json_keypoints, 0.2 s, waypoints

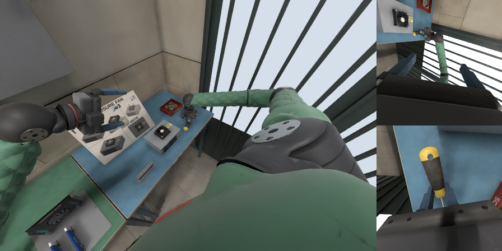R 622 -451 45, 0 0 -100, 85 53 0, 26. L 523 -66 470, 24 -85 -47, 13 -45 88, 109. Base. Head -38 50. Camera 123 -52 772, 50 -39 -77, -62 -79 0
{"right": {"points": [622.5, -451.7, 164.6, 602.3, -463.8, 44.6, 641.7, -439.2, 44.5]}, "left": {"points": [494.4, 35.5, 526.7, 531.5, -95.7, 527.5, 515.0, -37.2, 413.2]}, "base": [0.0, 0.0, 0.000], "head": [-0.664, 0.872]}

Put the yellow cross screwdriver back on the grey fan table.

{"right": {"points": [622.4, -451.7, 154.0, 613.7, -456.7, 34.0, 630.7, -446.1, 34.0]}, "left": {"points": [494.2, 35.5, 526.8, 531.1, -95.7, 527.7, 514.8, -37.3, 413.4]}}
